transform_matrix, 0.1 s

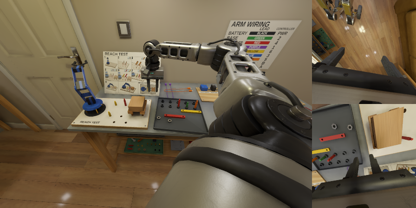R 444 -428 142, 0 0 -100, 78 62 0, 32. L 236 327 343, 0 0 -100, 0 100 0, 110. Base. Head -48 40. Camera 97 -64 454, 51 -57 -64, -75 -67 0
right matrix: -0.623 0.783 0.002 0.444 0.783 0.623 -0.001 -0.428 -0.002 0.001 -1.000 0.142; gripper: 0.032
left matrix: -1.000 0.000 -0.001 0.236 0.000 1.000 -0.001 0.327 0.001 -0.001 -1.000 0.343; gripper: 0.110
base: 0.000 0.000 0.000
head: -0.843 0.695

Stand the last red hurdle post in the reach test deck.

right matrix: -0.622 0.783 -0.003 0.406 0.783 0.622 -0.002 -0.460 0.001 -0.004 -1.000 0.133
left matrix: -1.000 0.000 0.000 0.236 0.000 1.000 0.000 0.327 0.000 0.000 -1.000 0.343
